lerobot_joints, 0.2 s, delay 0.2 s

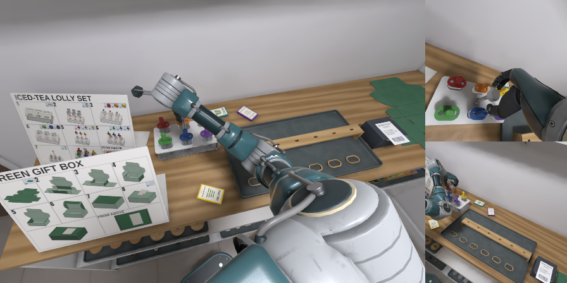R joints 33 26 -25 101 4 -103 59, 588 -230 1070, -1 -1 -100, 75 -66 0, 46, tips 15 16 124, 24 77 126, 6 77 125, -10 40 66, -22 40 59. Torso joints 878. Base. Head -34 54. Camera 114 -45 1589, 48 -33 -82, -57 -82 0
{"j1.pos": 33.0, "j2.pos": 26.1, "j3.pos": -25.0, "j4.pos": 100.9, "j5.pos": 3.5, "j6.pos": -102.8, "j7.pos": 58.9, "grip.pos": 48, "thumb_x.pos": 15.3, "thumb_y.pos": 16.4, "thumb_z.pos": 124.2, "index_x.pos": 23.9, "index_y.pos": 77.2, "index_z.pos": 125.7, "middle_x.pos": 6.1, "middle_y.pos": 77.2, "middle_z.pos": 125.3, "ring_x.pos": -9.9, "ring_y.pos": 40.2, "ring_z.pos": 65.8, "little_x.pos": -21.8, "little_y.pos": 39.7, "little_z.pos": 59.3, "t1.pos": 877.6, "forward.pos": 0.0, "left.pos": 0.0, "turn_left.pos": 0.0, "pan.pos": -34.5, "tilt.pos": 54.5}

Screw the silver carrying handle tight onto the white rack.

{"j1.pos": 29.4, "j2.pos": 37.1, "j3.pos": -21.5, "j4.pos": 103.3, "j5.pos": 30.3, "j6.pos": -81.4, "j7.pos": 26.4, "grip.pos": 48, "thumb_x.pos": 15.4, "thumb_y.pos": 15.5, "thumb_z.pos": 123.9, "index_x.pos": 23.8, "index_y.pos": 77.1, "index_z.pos": 125.7, "middle_x.pos": 6.1, "middle_y.pos": 77.6, "middle_z.pos": 125.2, "ring_x.pos": -9.9, "ring_y.pos": 39.9, "ring_z.pos": 65.7, "little_x.pos": -20.8, "little_y.pos": 38.7, "little_z.pos": 60.0, "t1.pos": 878.2, "forward.pos": 0.0, "left.pos": 0.0, "turn_left.pos": 0.0, "pan.pos": -34.4, "tilt.pos": 54.4}
